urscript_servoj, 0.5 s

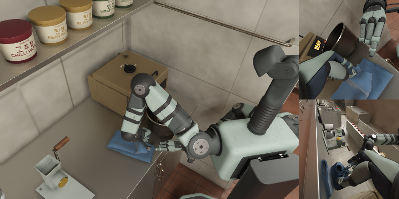R joints 62 -8 53 96 -40 17 -149, 244 299 68, 33 77 -55, -31 64 71, 33, tips 13 8 104, 13 70 105, 5 37 63, -8 34 56. L joints 142 33 -59 133 -55 -9 -100, 288 362 85, 1 -1 -100, -76 65 -1, 0, tips 14 -29 105, 16 -44 106, 5 -38 53, -8 -36 47. Torso joints 772. Camera -389 519 1086, 69 -17 -71, -19 -98 5
servoj([1.0818, -0.1426, 0.9195, 1.6696, -0.6969, 0.2914, -2.5973]) # right
rq_move(150) # right
set_thumb([0.013, 0.008, 0.104]) # right
set_index([0.013, 0.070, 0.105]) # right
set_middle([0.005, 0.037, 0.063]) # right
set_ring([-0.008, 0.034, 0.056]) # right
servoj([2.4741, 0.5700, -1.0321, 2.3270, -0.9652, -0.1484, -1.7519]) # left
rq_move(255) # left
set_thumb([0.014, -0.029, 0.105]) # left
set_index([0.016, -0.044, 0.106]) # left
set_middle([0.005, -0.038, 0.053]) # left
set_ring([-0.008, -0.036, 0.047]) # left
set_torso([0.772])

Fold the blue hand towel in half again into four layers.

servoj([1.0160, -0.2039, 0.9150, 1.4913, -0.7453, 0.1074, -2.6163]) # right
rq_move(162) # right
set_thumb([0.013, 0.011, 0.104]) # right
set_index([0.013, 0.068, 0.105]) # right
set_middle([0.005, 0.037, 0.062]) # right
set_ring([-0.008, 0.034, 0.055]) # right
servoj([2.4845, 0.5320, -1.0250, 2.3172, -0.9569, -0.1722, -1.7203]) # left
set_thumb([0.014, -0.047, 0.098]) # left
set_index([0.017, -0.026, 0.098]) # left
